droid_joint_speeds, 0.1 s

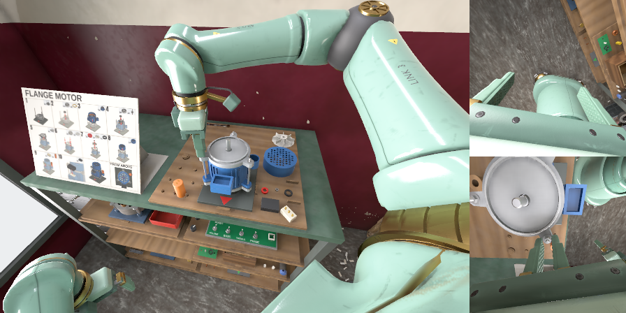R joints 127 36 -109 103 -100 101 -29, 482 -161 1042, -1 -1 -100, -86 50 0, 15. L joints 14 -2 -8 112 69 -160 78, 402 191 748, 0 0 -100, 0 -100 0, 110. Torso joints 282. Base. Head -34 43. Camera 158 -47 1323, 61 -41 -68, -56 -83 0

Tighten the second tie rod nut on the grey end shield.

[0.01, -0.02, -0.08, -0.03, 0.06, -0.08, -2.00, 0.86, 0.01, 0.00, 0.00, -0.01, 0.00, 0.01, 0.00, 0.00, 0.000, 0.000, 0.000, 0.00, 0.00, 0.00]
